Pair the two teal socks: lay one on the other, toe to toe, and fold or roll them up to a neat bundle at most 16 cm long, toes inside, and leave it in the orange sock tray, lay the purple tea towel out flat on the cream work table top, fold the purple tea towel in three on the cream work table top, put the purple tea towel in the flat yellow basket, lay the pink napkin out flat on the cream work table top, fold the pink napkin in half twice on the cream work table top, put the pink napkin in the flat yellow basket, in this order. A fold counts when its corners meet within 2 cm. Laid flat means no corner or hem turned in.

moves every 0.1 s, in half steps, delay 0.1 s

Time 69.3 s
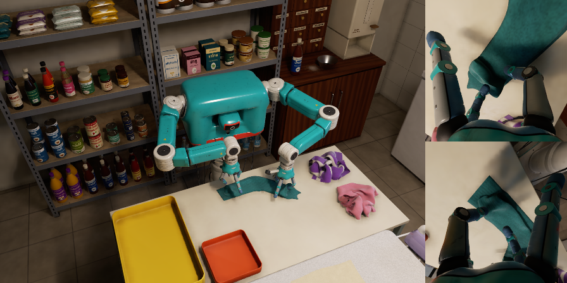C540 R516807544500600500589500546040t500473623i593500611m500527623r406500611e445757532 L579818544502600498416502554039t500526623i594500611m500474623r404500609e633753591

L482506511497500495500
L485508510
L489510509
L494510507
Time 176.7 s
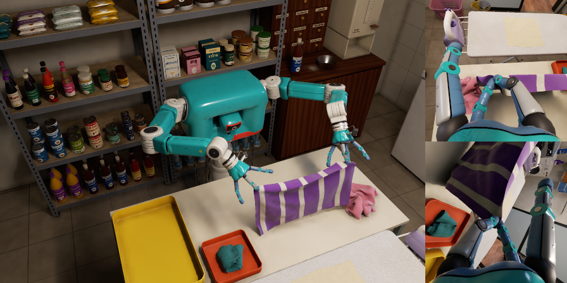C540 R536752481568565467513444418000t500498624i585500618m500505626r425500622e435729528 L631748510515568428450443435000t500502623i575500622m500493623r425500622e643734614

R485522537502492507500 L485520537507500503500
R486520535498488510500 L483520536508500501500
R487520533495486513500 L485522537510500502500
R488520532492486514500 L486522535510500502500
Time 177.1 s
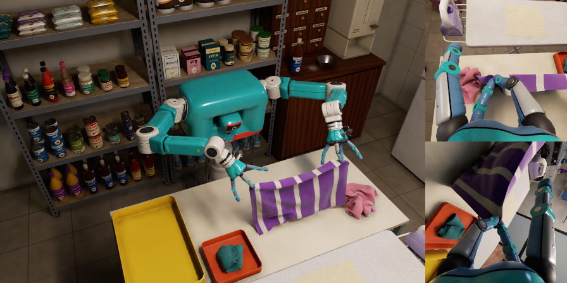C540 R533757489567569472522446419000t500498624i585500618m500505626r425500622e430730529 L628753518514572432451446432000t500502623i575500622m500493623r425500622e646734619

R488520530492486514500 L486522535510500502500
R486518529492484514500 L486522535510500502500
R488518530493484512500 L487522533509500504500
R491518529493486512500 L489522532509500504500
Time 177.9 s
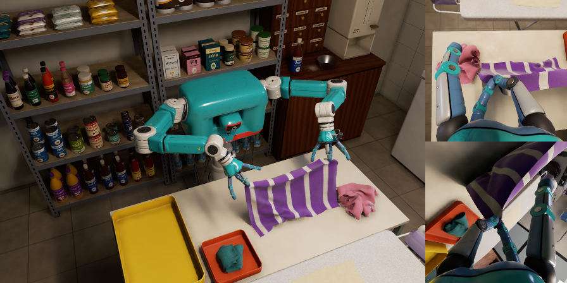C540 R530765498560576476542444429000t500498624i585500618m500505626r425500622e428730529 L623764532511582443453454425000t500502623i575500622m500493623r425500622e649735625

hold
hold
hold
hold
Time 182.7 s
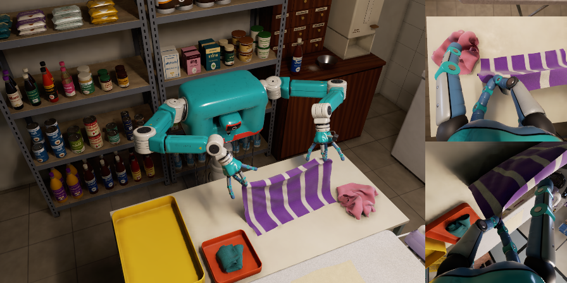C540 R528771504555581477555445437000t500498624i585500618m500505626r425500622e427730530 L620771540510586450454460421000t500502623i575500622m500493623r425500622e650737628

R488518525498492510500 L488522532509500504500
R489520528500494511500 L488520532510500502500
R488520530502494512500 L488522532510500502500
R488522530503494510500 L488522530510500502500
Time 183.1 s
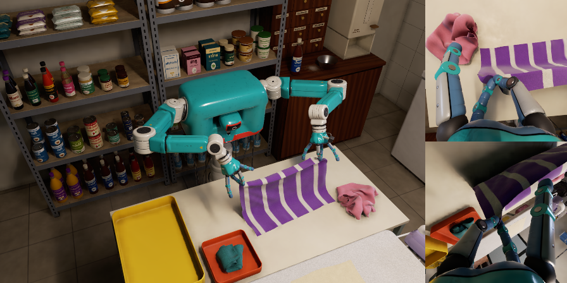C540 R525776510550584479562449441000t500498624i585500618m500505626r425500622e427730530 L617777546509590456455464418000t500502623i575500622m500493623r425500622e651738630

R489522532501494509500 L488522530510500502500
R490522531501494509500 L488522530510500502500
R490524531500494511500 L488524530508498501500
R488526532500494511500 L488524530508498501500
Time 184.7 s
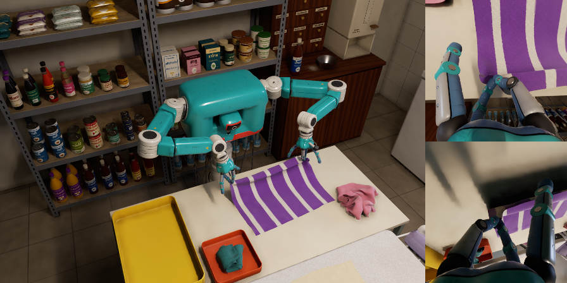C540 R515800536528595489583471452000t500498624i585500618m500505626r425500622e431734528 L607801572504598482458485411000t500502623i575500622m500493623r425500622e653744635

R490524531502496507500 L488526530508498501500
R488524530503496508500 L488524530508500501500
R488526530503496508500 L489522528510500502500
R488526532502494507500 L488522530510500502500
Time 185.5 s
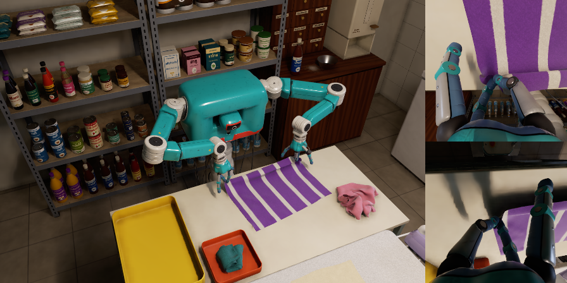C540 R510813549518598494589481458000t500499624i585500618m500505626r425500622e435741526 L602813584501600495459496409000t500502623i575500622m500494623r425500622e653749637

R490522526502496507500 L488522525507500503500
R492516520502496507500 L492516520506500502500
R494510515 L496510516504500501500
hold
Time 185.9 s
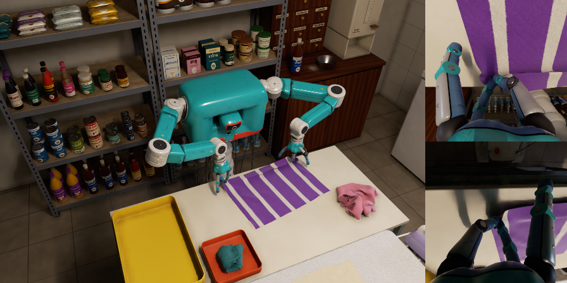C540 R508818554513599495591486460000t500499624i585500618m500505626r425500622e439744526 L600818589500600499460499409000t500502623i575500622m500494623r425500622e653752637

L499498504
hold
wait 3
R502490494 L503490493498500499500
R503480486499502497500 L507480483496500499500
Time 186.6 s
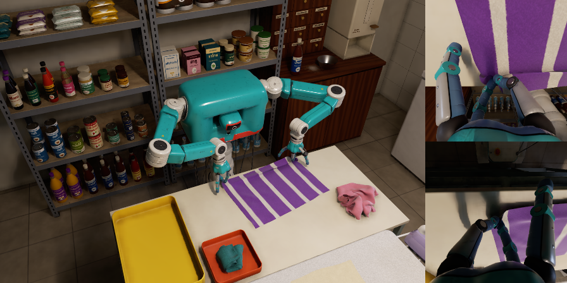C540 R508818554513599495591486460000t500499624i585500618m500505626r425500622e439744526 L600818589500600499460499409000t500502623i575500622m500494623r425500622e653752638

R507470477498504493500 L508470473493500497500
R511462472497504492500 L511466466490502498500
R513458467497506492500 L515464463490502498500
R514458465498506493500e485472505 L517462462488500497500
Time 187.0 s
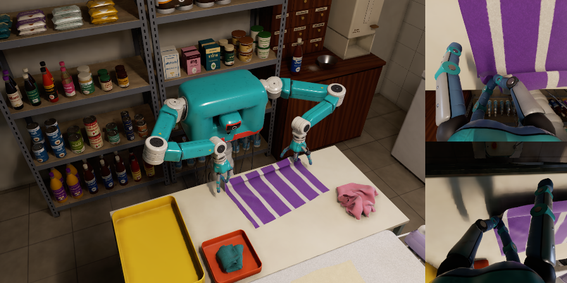C540 R511811548518598493588480457000t500499624i585500618m500505626r425500622e435740526 L603812582501600493459494409000t500502623i575500622m500494623r425500622e653750637

R511460466499506491500 L517462462488500497500e500476496
R512458468497506490500 L515462463488500497500
R511456468497506492500 L515462463489500496500
R511456466497506492500 L515462461488502497500
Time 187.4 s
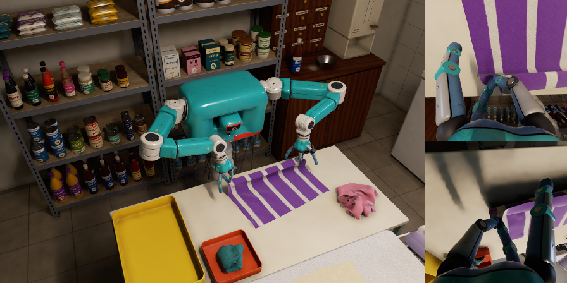C540 R513802540524597491585474454000t500499624i585500618m500505626r425500622e432736527 L606804573503599484459487410000t500502623i575500622m500494623r425500622e653746635

R513458467497504490500 L517462464488502497500
R513458467497504490500 L517460464488500497500
R514458465497506492500e494480504 L516462465488500497500
R515460463499508491500 L514464465488502497500
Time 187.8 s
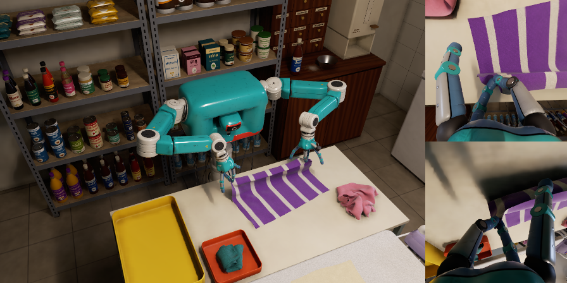C540 R516794532530595488581468451000t500499624i585500618m500505626r425500622e430732528 L610796565505597476458480412000t500502623i575500622m500493623r425500622e653743634

R514464465501510487500 L513464462488502497500
R513466467502514484500 L514466460486500497500
R513462467503516482500 L514464460486500497500
R513458467503518482500 L515462463486500497500
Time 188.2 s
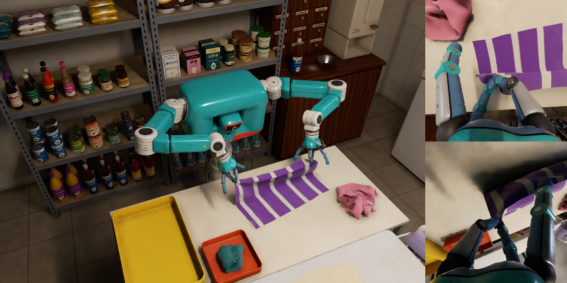C540 R519788525537592486574462445000t500499624i585500618m500505626r425500622e428731529 L613790557506594468457473414000t500502623i575500622m500493623r425500622e652742633

R514458465505518481500 L515462463484502496500
R512458464505518481500 L514462465484502496500
R512460464503518482500 L514462465484500496500
R512460464503518482500 L514462465484500496500
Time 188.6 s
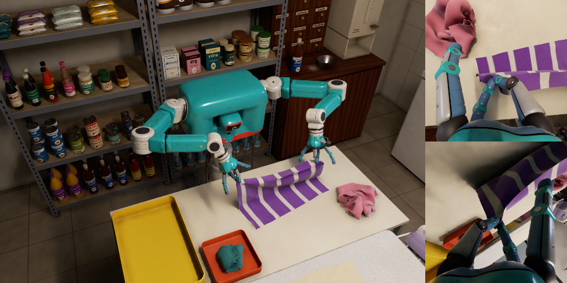C540 R523778516549586483558454433000t500499624i585500618m500505626r425500622e425731530 L616782547509590456455464418000t500502623i575500622m500493623r425500622e651740631

R512460464504516480500 L516464465486502497500
R514460465504516480500e497494503 L515464463486502497500
R514462465505518483500 L515462463484500496500
R495508513498496506500 L501498503500500500500
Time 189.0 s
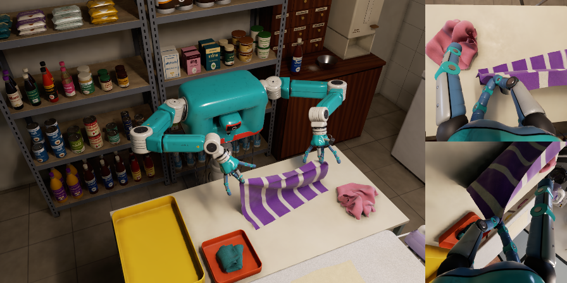C540 R526771509557579480544449426000t500499624i585500618m500505626r425500622e424730531 L618778542509587451454460421000t500502623i575500622m500493623r425500622e651739630

hold
hold
hold
hold
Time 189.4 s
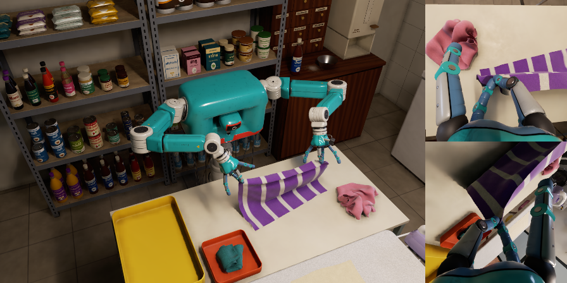C540 R525774511555581481549450428000t500499624i585500618m500505626r425500622e424730531 L618778542509587451454460420000t500502623i575500622m500493623r425500622e651740630

hold
R502488494501502496500 L502490490496500499500
R507480483504508491500 L506482479493500497500
R511472472505514487500 L512472470490500498500
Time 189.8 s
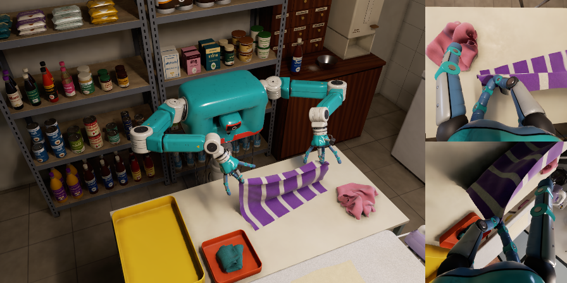C540 R526772509557580480545450426000t500499624i585500618m500505626r425500622e424730530 L619776540510586449454459422000t500502623i575500622m500493623r425500622e651740629

R512466464504516484500 L516464465486500497500
R515462463505516483500 L517462464484500496500
R497502507499498502500 L499498502500500500500
hold
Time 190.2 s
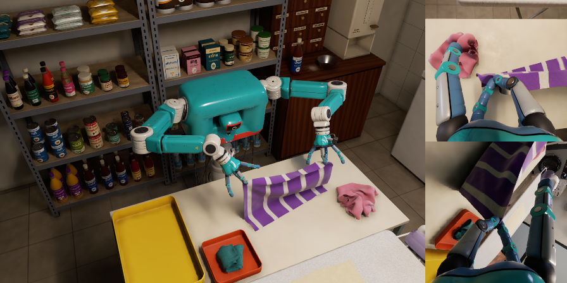C540 R528766503562575477534448421000t500499624i585500618m500505626r425500622e424731530 L620774537511584446453456423000t500502623i575500622m500493623r425500622e650739628

R495506513
R499494502
hold
hold
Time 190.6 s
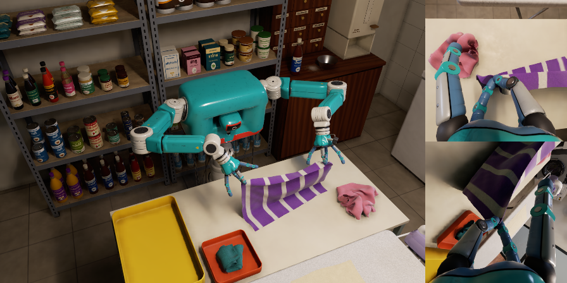C540 R527769506559578478539449423000t500499624i585500618m500505626r425500622e424731530 L620774537511584446453456423000t500502623i575500622m500493623r425500622e650739628

R507476481502510490500 L507478481491500496500
R516456459504520480500 L516462459483502495500
R516456453504520478500 L518458453483502495500
R515462456504518480500 L516462459484500496500
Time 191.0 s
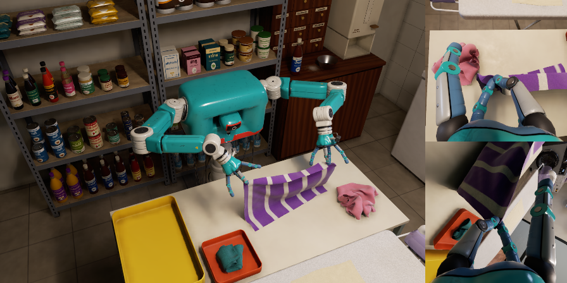C540 R529764500564572474527447419000t500499624i585500618m500505626r425500622e425731530 L623769531512579440452452427000t500502623i575500622m500493623r425500622e650739626

R514462460501514486500 L514464460486500497500
R515462461500510489500 L514466460488500497500
R517464462496506494500e523488496 L516468459490500498500
R517466462493504495500 L516468459491500496500
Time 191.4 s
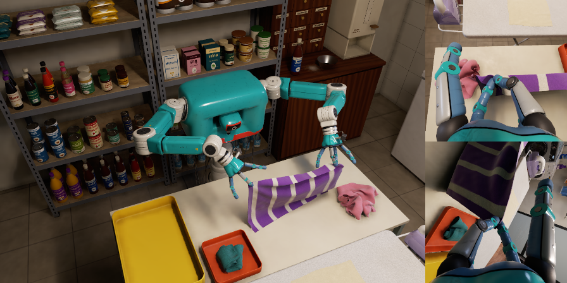C540 R533756490568566469514446417000t500499624i585500618m500505626r425500622e427731529 L626762521513573433451446432000t500502623i575500622m500493624r425500622e648739622

R515466461493504497500 L514468458490500498500
R516468459494504498500 L514470458490500498500t500479484
R517466457494504498500 L517470457490500498500
R517466457494504498500 L518468460491500496500
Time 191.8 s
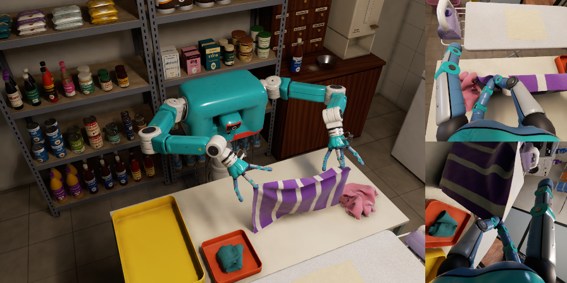C540 R537750481569563464511443419000t500499624i585500618m500505626r425500622e433729528 L630756511514568428450442435000t500502623i575500622m500493624r425500622e645738617

R517464457493506497500 L515470456491500496500
R517464457493506497500 L513472456492500499500
R518466455493504497500 L515472456492500499500
R516468453494504498500 L517470457490500498500
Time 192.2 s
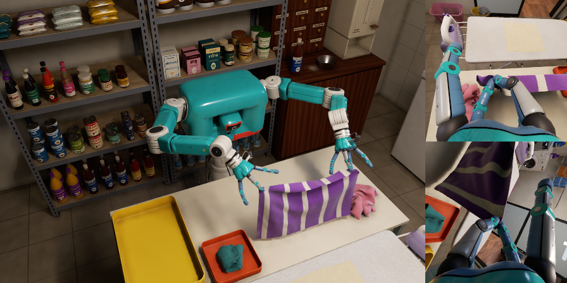C540 R541743471569560459507439421000t500499624i585500618m500505626r425500622e442728527 L633750501515563424449439439000t500502623i575500622m500493624r425500622e641737610

R518468453494504498500 L516474459490500498500
R519470458494504498500 L517476464493500497500
R512478468494502498500 L513482473494500498500
R505482481496502499500 L507486481
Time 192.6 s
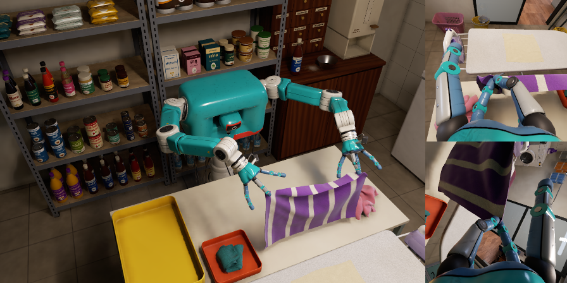C540 R545737461568558456505436423000t500499624i585500618m500505626r425500622e452727527 L637745492516559421448437443000t500501622i575500622m500493624r425500622e636736604

R501488492 L503490493496500499500
hold
L501498503
hold
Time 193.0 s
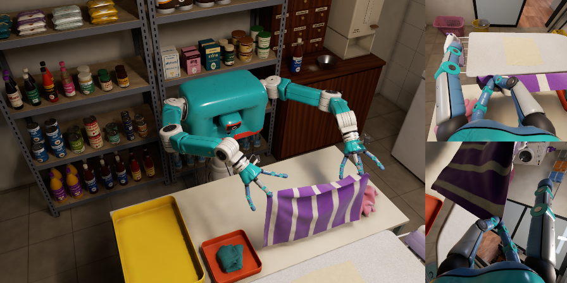C540 R545735459568557455504435424000t500499624i585500618m500505626r425500622e456727528 L638744490516557420448436444000t500501623i575500622m500493624r425500622e635736602

hold
hold
hold
hold
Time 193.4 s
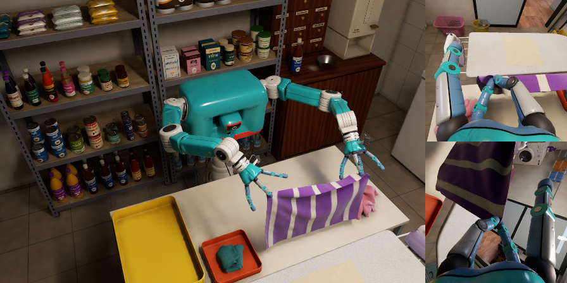C540 R545736459568557455504435424000t500499624i585500618m500505626r425500622e456727528 L638744490516557420448436444000t500502623i575500622m500493624r425500622e635736602

R496502509 L496500509502500501500
R493506517502498501500 L494502515504500501500
R490512524504496501500 L491506522506498502500
R488514530504496501500e468498498 L489510528506500502500
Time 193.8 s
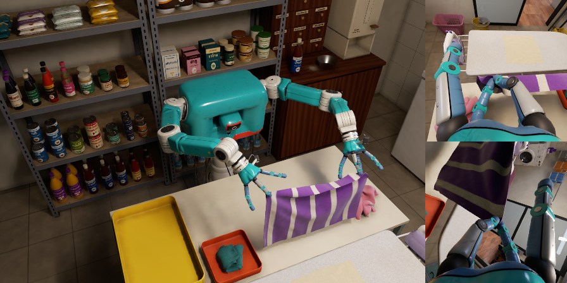C540 R544737461569558456505436423000t500499624i585500618m500505626r425500622e454727528 L637745492516559421448437443000t500502623i575500622m500493624r425500622e635736603

R487516533504498501500 L488514532508500501500
R485516537506498502500 L485516533508500501500
R485520537506496502500 L488518532508500501500
R485522537506496502500 L489518532508500501500
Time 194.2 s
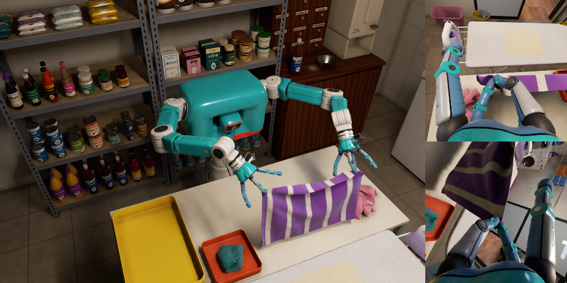C540 R542741468569560460508439421000t500499624i585500618m500505626r425500622e447727527 L634749499515563424449439439000t500502623i575500622m500493624r425500622e639737607

R487522538506496502500 L489516532510500502500
R485520537506496502500 L487516533509500504500
R485522537506496502500 L489518534507500503500
R485522537506496502500 L487520533508500501500
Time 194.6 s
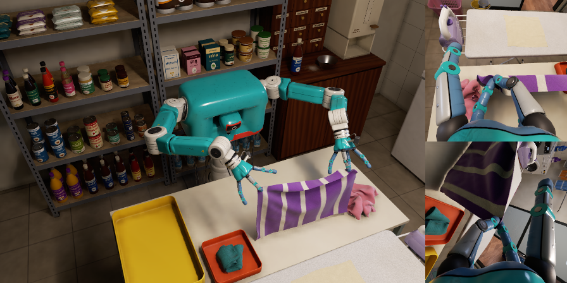C540 R538748477569563465511443419000t500499623i585500618m500505626r425500622e438729527 L632754506514569429450443435000t500502623i575500622m500493624r425500622e642738612

R485522537506496502500 L487520533508500501500
R485524537506496502500 L485520533508500501500
R485522537505496504500 L488520532510500502500
R485522537502494507500e479498505 L488520532510500502500
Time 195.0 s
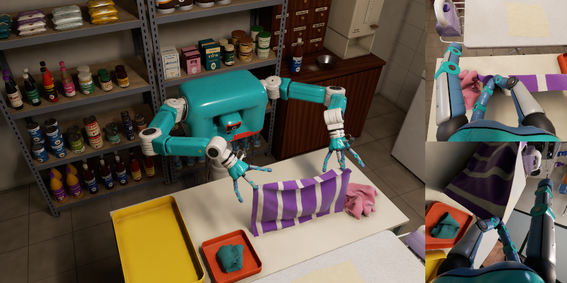C540 R536753484569566468514446417000t500499623i585500618m500505626r425500622e434731528 L629759512514573433451446432000t500502623i575500622m500493624r425500622e644738614

R483524536497488512500 L486520531510500502500
R483524536492484514500t500527477 L486522531512500503500
R483528536492482516500 L488524532511500504500
R483528536492482516500 L488524532511498504500
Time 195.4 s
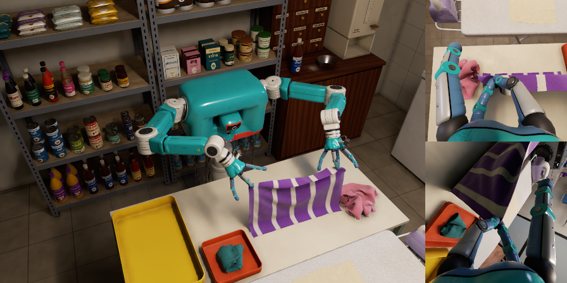C540 R532759491565571472526445421000t500499623i585500618m500505626r425500622e430731529 L626764519512578439451451428000t500502623i575500622m500493624r425500622e645739617

R485528537489482517500 L488522532510498502500
R488528536489482517500 L487524533510500502500
R488528536491482518500 L489524532512500503500
R488528536491482518500 L490524531512500503500
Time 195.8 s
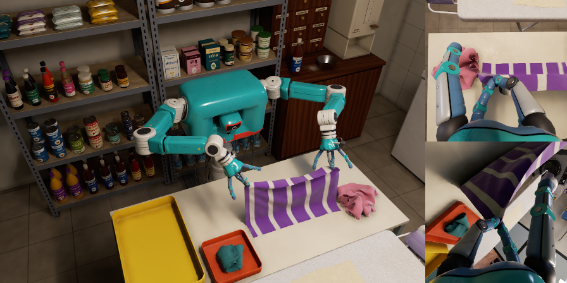C540 R529766499559577475543444430000t500500623i585500618m500505626r425500622e428731529 L624770526511583445453456424000t500502623i575500622m500493623r425500622e647740620

R487526533492484516500 L488522530512500503500
R485524533495486513500e497494503 L486520529509498504500
R487524533497490512500 L489520528510498502500e505500510
R489524534498492510500 L489520528510500502500
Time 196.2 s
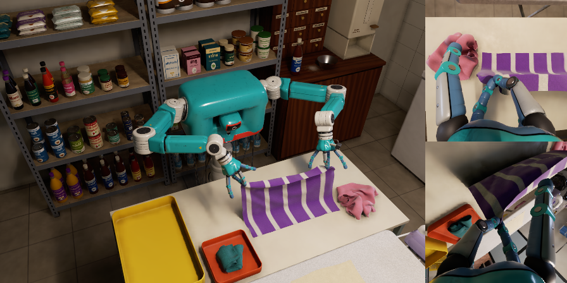C540 R526773506553582478557446438000t500500623i585500618m500505626r425500622e427731530 L621776532510587452455461420000t500502623i575500622m500493623r425500622e648741622

R489524532501494509500 L490520526508500501500
R488524530501494509500 L490522526508500501500
R491522529501494509500 L490518526507500503500
R491520529501494509500 L490518526507500503500
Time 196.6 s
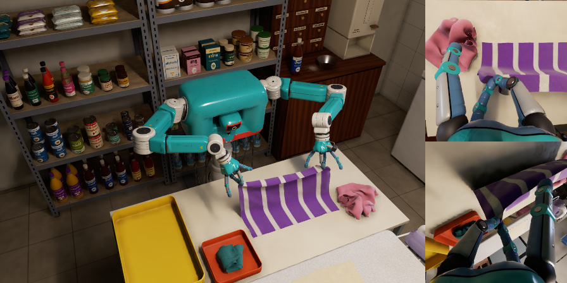C540 R524779513548585480564450441000t500500623i585500618m500505626r425500622e426731530 L619781538509590458455466418000t500502623i575500622m500493623r425500622e649742623

R489522528501494509500 L490518526508500501500
R489522528501494509500 L489520523510498502500
R489522528501494509500 L489518523510498502500
R492520527501494509500 L488518525508500501500
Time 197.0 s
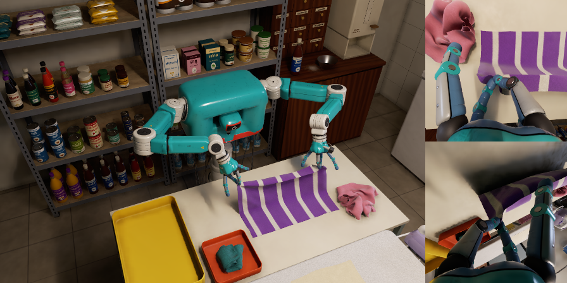C540 R522785519543589483570456444000t500500623i585500618m500505626r425500622e426732529 L617787544507593465456471415000t500502623i575500622m500493623r425500622e649743625

R492520527501494509500 L490518526508500501500
R490520526500494511500 L490518526507500503500
R490522526500494511500 L490518526507500503500
R489520528501494509500 L490518524508500501500
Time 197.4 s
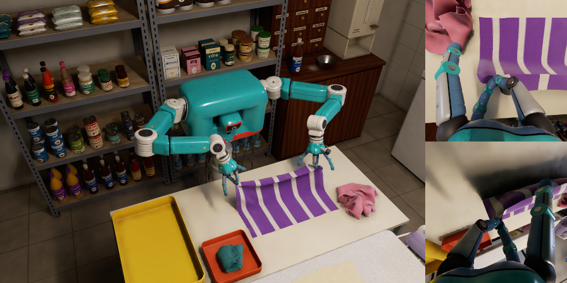C540 R520790525537592485575461447000t500501622i585500618m500506626r425500622e428733529 L615792549506595470457475413000t500502623i575500622m500493623r425500622e650745626

R488520530501494509500 L490518524510500502500
R488520530501494509500 L490520526510500502500
R488518530501494509500 L489520528508498501500
R488518530502494507500 L489520528508498501500
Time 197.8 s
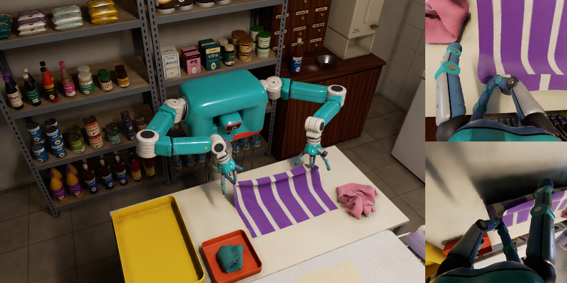C540 R517795530532594487579466449000t500501622i585500618m500506626r425500622e429734528 L613796554505597476457480412000t500502623i575500622m500493623r425500622e650746627

R487520527502496507500 L489520528508500501500
R488522525502496507500e507502498 L489520528507500503500
R492522527502496507500 L492522527507500503500
R492522531502496507500 L492522527508500501500
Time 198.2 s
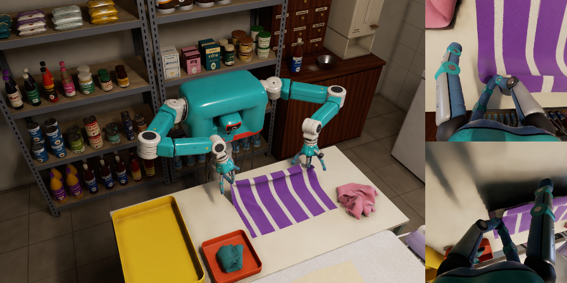C540 R515800536528595489583471452000t500501622i585500618m500506626r425500622e430735528 L611802560504598482458485411000t500502623i575500622m500493623r425500622e651748628

R490522531502494507500 L490520526508498501500
R489522528502494507500 L487520527508498501500e502502505
R489522528502496507500 L487520527508500501500
R491524529502496507500 L490520526508500501500
